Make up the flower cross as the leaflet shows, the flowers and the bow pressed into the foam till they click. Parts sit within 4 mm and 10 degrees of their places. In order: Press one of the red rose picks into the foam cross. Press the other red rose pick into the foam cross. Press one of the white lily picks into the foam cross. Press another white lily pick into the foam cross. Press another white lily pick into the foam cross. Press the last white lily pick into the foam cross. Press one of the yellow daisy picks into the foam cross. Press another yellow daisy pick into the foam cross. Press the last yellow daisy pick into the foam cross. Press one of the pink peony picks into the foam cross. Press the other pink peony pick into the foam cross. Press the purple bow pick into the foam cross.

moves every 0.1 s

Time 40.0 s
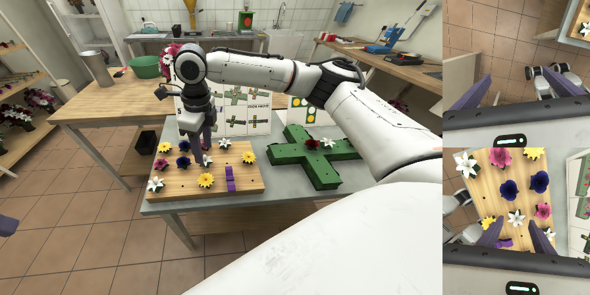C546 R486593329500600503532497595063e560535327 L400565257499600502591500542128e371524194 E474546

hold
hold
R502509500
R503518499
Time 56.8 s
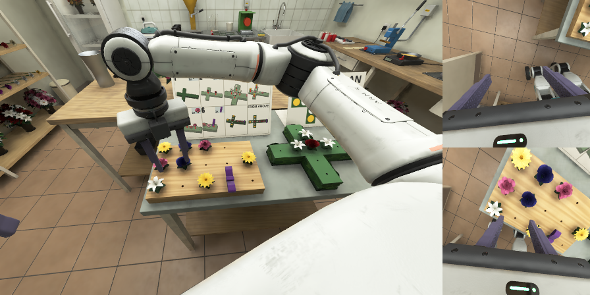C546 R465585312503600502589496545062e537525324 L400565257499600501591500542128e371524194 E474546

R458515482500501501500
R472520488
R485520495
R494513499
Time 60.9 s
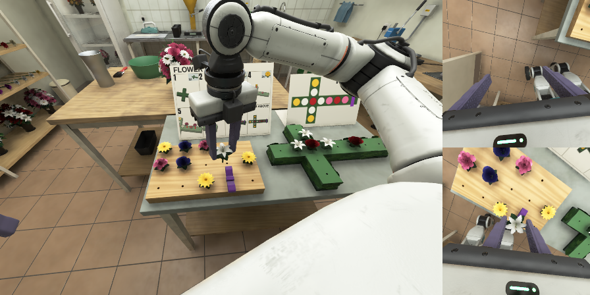C546 R505577317501600502589498545047e577526324 L400565257500600502591500542128e371524194 E474546

R553500511
R553501510
R553501510
R553500511
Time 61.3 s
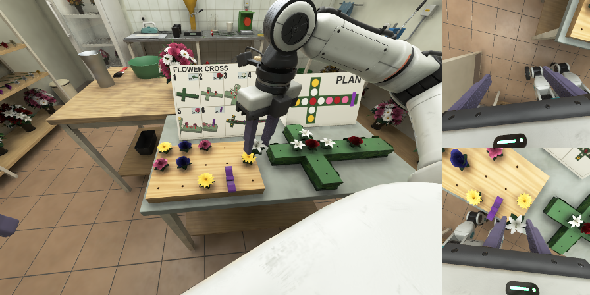C546 R528577321501600502589498545047e600529314 L400565257500600502591500542128e371524194 E474546

R552499511
R551500510
R551501509
R553500509
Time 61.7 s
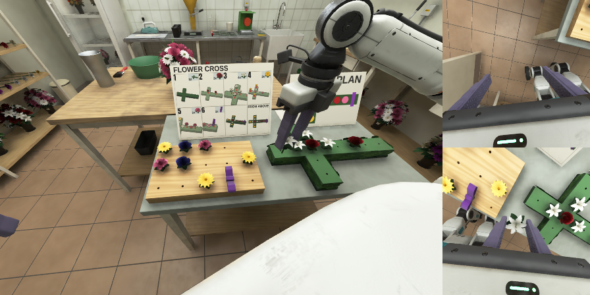C546 R551577325501600502589498545047e617532298 L400565257500600502591500542128e371524194 E474546

R553500510
R551500511
R550501510
R550501509e514506471
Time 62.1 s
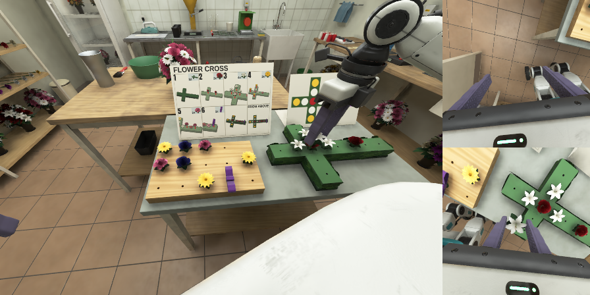C546 R574577329501600502589498545047e627534282 L400565257500600502591500542128e371524194 E474546

R543503508e510505477
R530506506e507504485
R516507504
R506504502
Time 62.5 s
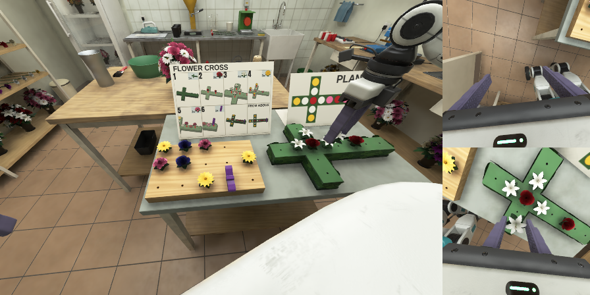C546 R587578332502600502589498545047e630535275 L400564257499600502591500542128e371524194 E474546

hold
hold
R500509501
R500518502
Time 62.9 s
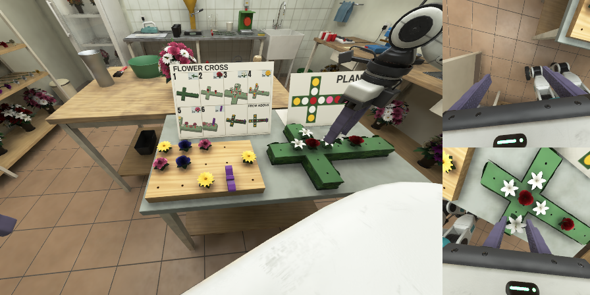C546 R588580332502600502589497545047e630535274 L400564257499600502591500542128e371524194 E474546

R500521502
R500521502
R500522501
R500520501
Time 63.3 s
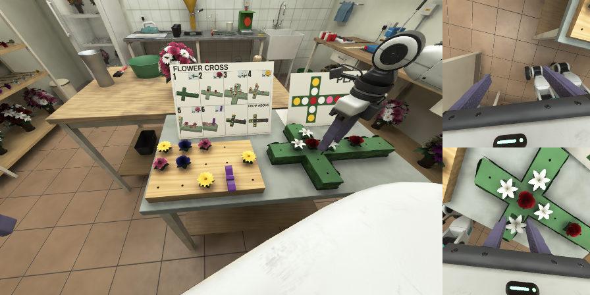C546 R588590333502600502589497545047e631535272 L400564257499600502591500542128e371524194 E474546

R500512500
hold
hold
hold
R499501499
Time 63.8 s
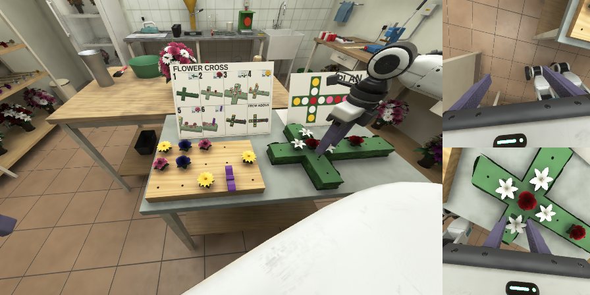C546 R588593333502600502589497545047e631534271 L400564257499600502591500542128e371524194 E474546

R499503498
R500506498
R500508499
R500511499
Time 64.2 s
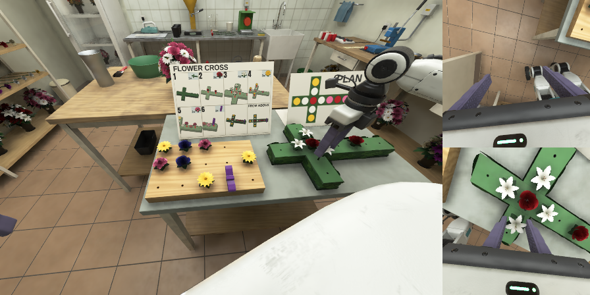C546 R588595332502600502589497545047e631534271 L400564257499600502591500542128e371524194 E474546

R499514500
R499515500
R500514500
R500508499
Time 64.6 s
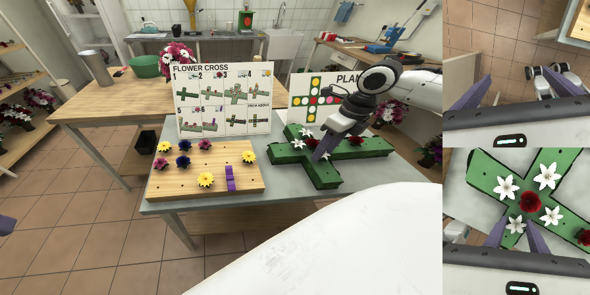C546 R588601332502600502589497545047e631534270 L400564257499600502591500542128e371524194 E474546

R500504500
hold
hold
R500504499500500500515
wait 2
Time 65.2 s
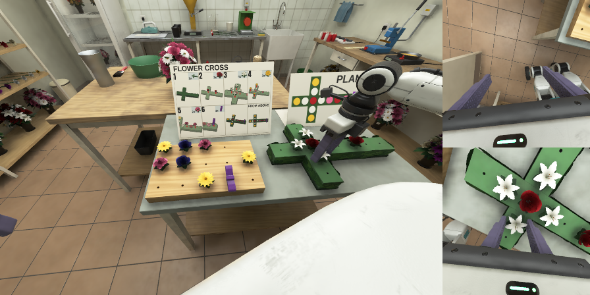C546 R588601332502600502590497544050e631534270 L400565257499600502591500542128e371524194 E474546

R500501501
R500491501
R500479501
R497467499
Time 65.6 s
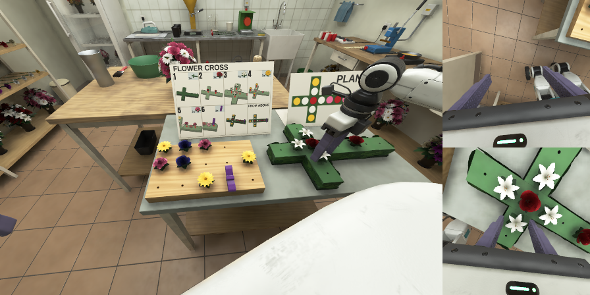C546 R588598332502600502590497544062e631534270 L400564257499600502591500542128e371524194 E474546

R491459497
R478463494
R461475491
R450488489
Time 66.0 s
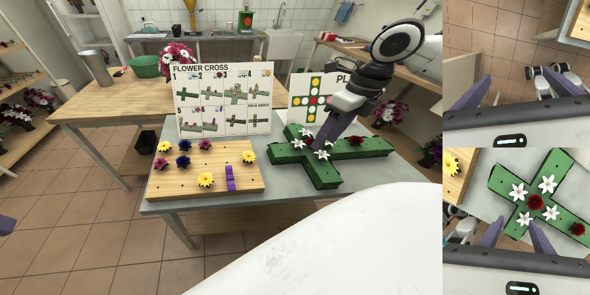C546 R578583330502600503590497544062e629534278 L400564257499600502591500542128e371524194 E474546

R446497488
R446500487e480496537
R445500488e476493539 Le501497499
R445501488
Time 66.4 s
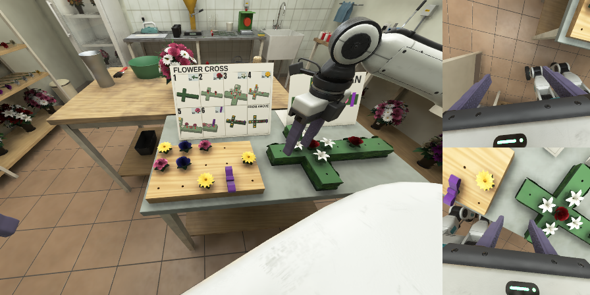C546 R554583325503600502590496544062e620533294 L400565257499600501591500542128e371524194 E474546

R445500488
R445500487
R446500488
R446499488
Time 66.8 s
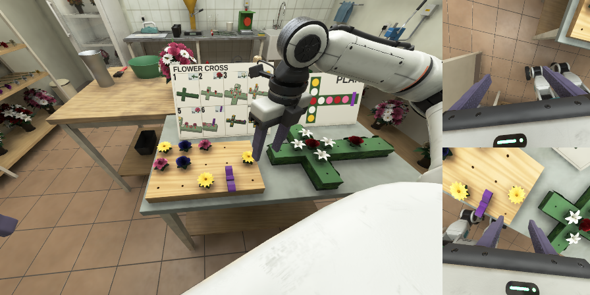C546 R530583320503600502589496544062e602530312 L400565257499600502591500542128e371524194 E474546

R446498487
R446500487
R446503488
R447508488e448497515
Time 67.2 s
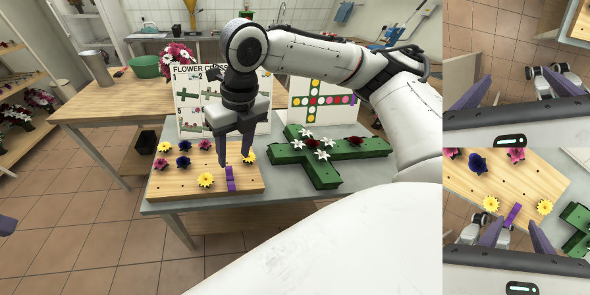C546 R506583314503600502590496544062e578528324 L400565257499600502591500542128e371524194 E474546

R449514488e451499510
R460519490
R477523495
R490519499
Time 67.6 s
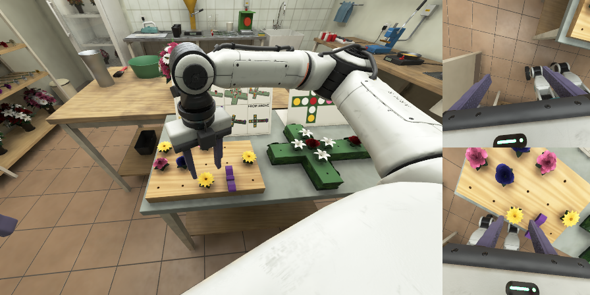C546 R490590310503600502590496544062e561530327 L400565257499600502591500542128e371524194 E474546

R497509500
R500502500
hold
hold
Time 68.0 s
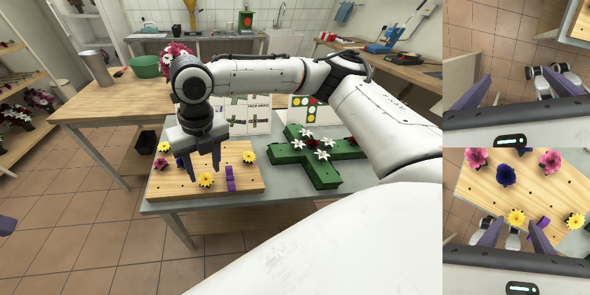C546 R489593310502600502590497544062e561531327 L400565257499600502591500542128e371524194 E474546

hold
R500509500
R500518501
R501522501
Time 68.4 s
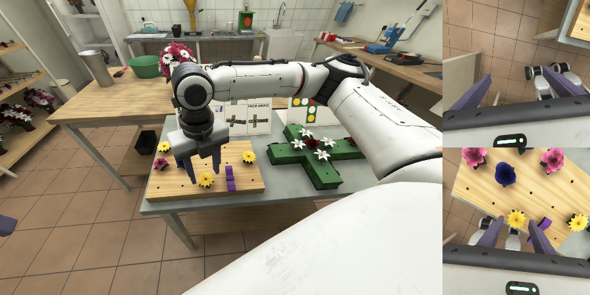C546 R489597310502600502589497545062e561533327 L400565257499600502591500542128e371524194 E474546

R501521500
R501516499
R500510500
R499505500
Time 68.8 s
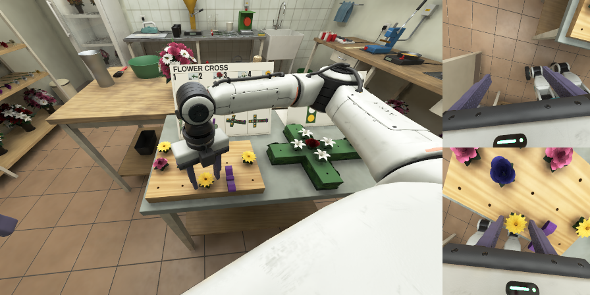C546 R489604310502600502590497544062e561537327 L400565257499600502591500542128e371524194 E474546

R500502500
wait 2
R500500500500500500460
R500500500500500500460
R500500500500500500460
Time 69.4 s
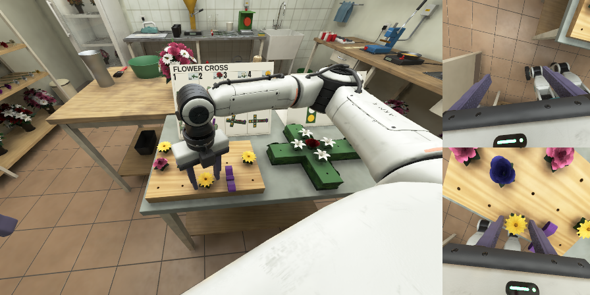C546 R489604310502600502590497544062e561537327 L400565257499600502591500542128e371524194 E474546

hold
R500500500500500500460
R500500500500500500490
R500498500500500500490
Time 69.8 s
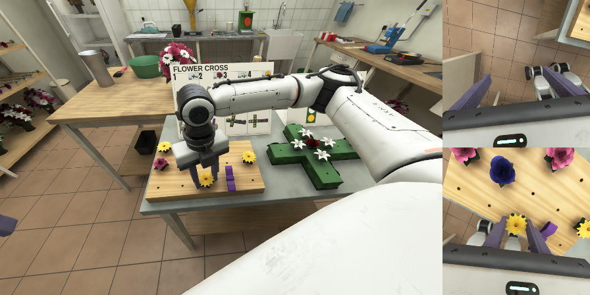C546 R489604310502600502590497545047e561537327 L400565257499600502591500542128e371524194 E474546

R500487500500500500490
R501474500
R502463501
R507458501e506477499
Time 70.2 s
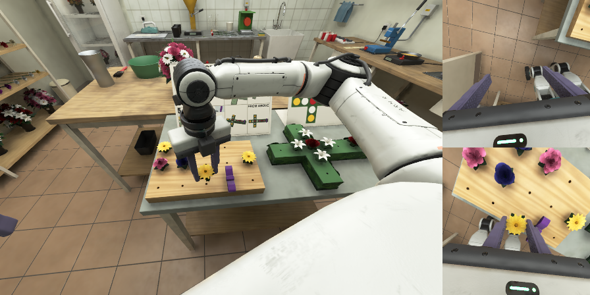C546 R490592310502600502589497545047e562533327 L400565257499600502591500542128e371524194 E474546

R519459502e517478497
R532465503e531484495
R545477504
R552487505
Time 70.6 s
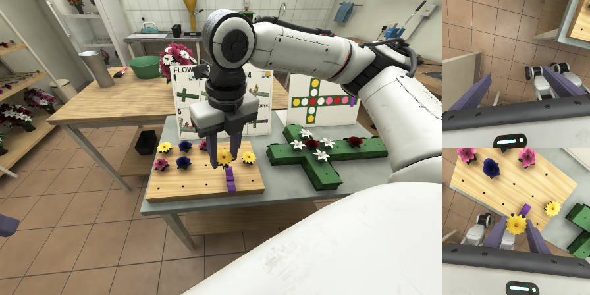C546 R505580312501600502590498544047e575526324 L400566257499600502591500542128e371524194 E474546

R555496504
R556499503
R556501503
R555501504
